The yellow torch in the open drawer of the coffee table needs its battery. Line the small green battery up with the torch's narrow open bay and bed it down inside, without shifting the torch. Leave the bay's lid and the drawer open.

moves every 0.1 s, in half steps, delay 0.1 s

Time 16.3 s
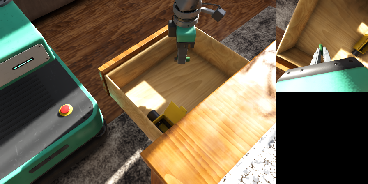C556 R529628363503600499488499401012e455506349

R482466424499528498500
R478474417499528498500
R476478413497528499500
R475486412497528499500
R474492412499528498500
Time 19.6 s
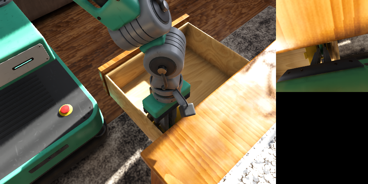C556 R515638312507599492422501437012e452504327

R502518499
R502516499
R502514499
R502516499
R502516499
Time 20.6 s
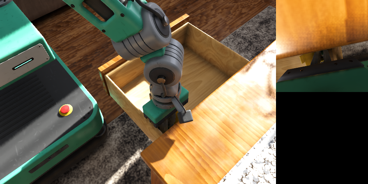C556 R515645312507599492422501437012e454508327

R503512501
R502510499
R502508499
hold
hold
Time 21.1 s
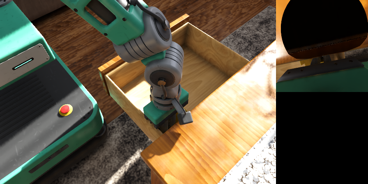C556 R516646312507599492422501437012e455509327

hold
R500504500500500500504
hold
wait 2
R502504499
hold
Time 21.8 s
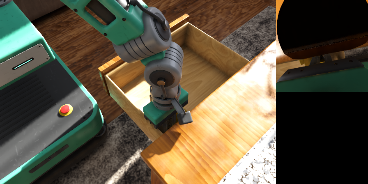C556 R516646312507599492422501437016e455509327

hold
R502502499
hold
R502500499
R502498499
R502496499
R500496500
R500494500
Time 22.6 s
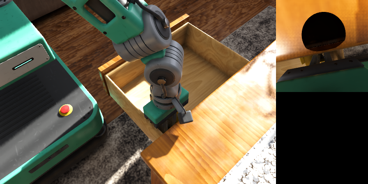C556 R516645312507599492422501437016e454508327

R500492500
R500490500
R500492500
R500492500
R500490500
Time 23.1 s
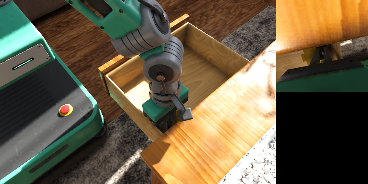C556 R515642313507599492422501437016e453506327

R501488502
R501486502
R500484500
R500482500
R500478500
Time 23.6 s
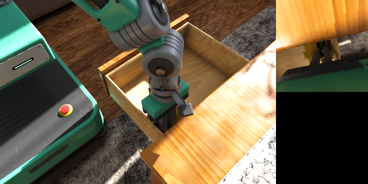C556 R515638313507599492422501437016e451503328

R499474503
R497468504
R497464504
R496458504
R496454506
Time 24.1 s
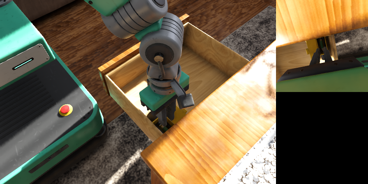C556 R514629314508599492422501437016e448497329

R495450507
R493450508501500502540
R494452510501500502540
R494454510501500502540
R494456510501500502540
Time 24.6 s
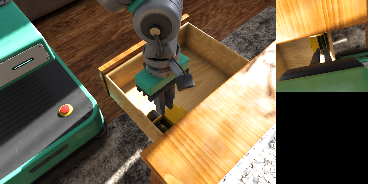C556 R512617316507599492422501437016e442489330

R494456510501500502540
R494462510501500502540
R494468510500500500540
R496474509500502500540
R495480507500502500540
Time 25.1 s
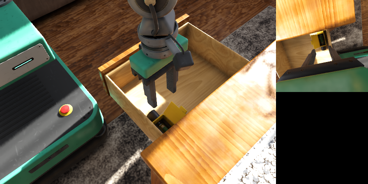C556 R510607319507599492422501437061e436483332

R498484505501500502540
R498488505501500502540
R500490504
R499496503500500500500
R500500500
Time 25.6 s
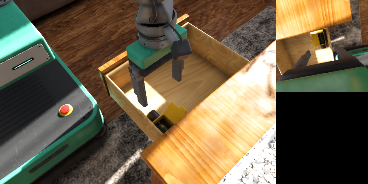C556 R510603320507599492422501438106e434481333

hold
hold
hold
hold
hold
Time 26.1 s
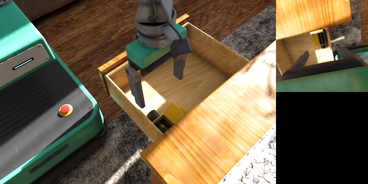C556 R510604320507599492422501437110e434481333

hold
hold
hold
hold
hold
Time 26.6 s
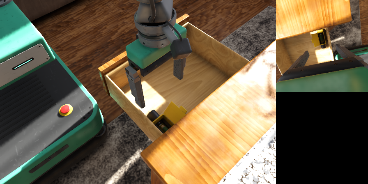C556 R510604320507599492422501437110e434481333

done
